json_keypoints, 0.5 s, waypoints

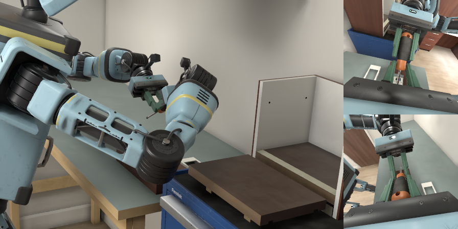R 444 -27 233, -16 82 -55, 98 19 0, 33. L 438 3 217, 17 -88 -45, -98 -19 0, 26. Base. Camera -88 -1563 728, 32 90 -31, 95 -32 5
{"right": {"points": [463.1, -125.6, 299.2, 418.3, -32.5, 232.8, 469.9, -22.4, 232.9]}, "left": {"points": [418.1, 108.2, 271.0, 415.5, -1.6, 217.4, 461.0, 7.2, 217.2]}, "base": [0.0, 0.0, 0.000]}

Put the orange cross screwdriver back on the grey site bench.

{"right": {"points": [463.1, -125.6, 299.2, 408.9, -34.3, 232.8, 479.2, -20.6, 232.9]}, "left": {"points": [418.2, 108.3, 271.0, 428.8, 1.0, 217.3, 448.4, 4.8, 217.3]}}
